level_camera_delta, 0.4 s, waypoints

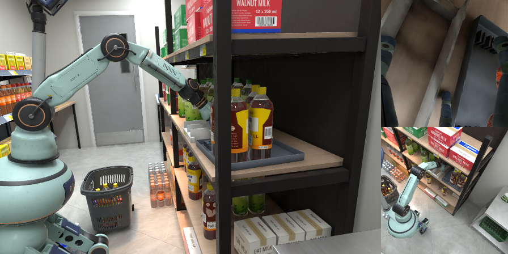R 151 282 1120, 66 75 3, 13 -7 -99, 139, tips 0 -82 147, 71 41 147, -56 37 152. Base. Camera 1204, -1 24 97, 100 4 0

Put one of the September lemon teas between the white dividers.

R498497498501500500504t500500500i500500500m464514482 B500500500
